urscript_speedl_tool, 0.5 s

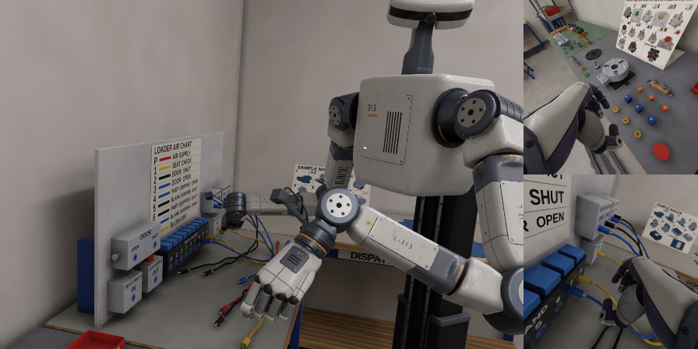R -114 476 1508, -31 90 29, 22 -22 95, 19, tips 17 23 106, 17 71 107, 6 44 74, -10 40 66, -21 39 60. L 15 345 654, -31 93 19, 52 0 86, 18, tips 17 -24 106, 17 -70 107, 6 -44 74, -10 -40 66, -22 -39 60. Base. Camera 574, 1 16 99, 100 -7 0

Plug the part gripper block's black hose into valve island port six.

speedl(in_tool([-0.007, -0.176, -0.016, 0.69, 0.19, -1.11]), a=5) # right
rq_move(205) # right
set_thumb([0.000, 0.000, 0.000]) # right
set_index([0.000, 0.000, 0.000]) # right
set_middle([0.000, 0.000, 0.000]) # right
set_ring([0.000, 0.000, 0.000]) # right
set_little([0.000, 0.000, 0.000]) # right
speedl(in_tool([0.000, 0.000, 0.000, 0.00, 0.00, 0.00]), a=5) # left
rq_move(206) # left
set_thumb([0.000, 0.000, 0.000]) # left
set_index([0.000, 0.000, 0.000]) # left
set_middle([0.000, 0.000, 0.000]) # left
set_ring([0.000, 0.000, 0.000]) # left
set_little([0.000, 0.000, 0.000]) # left
set_base([0.000, 0.000, 0.000])
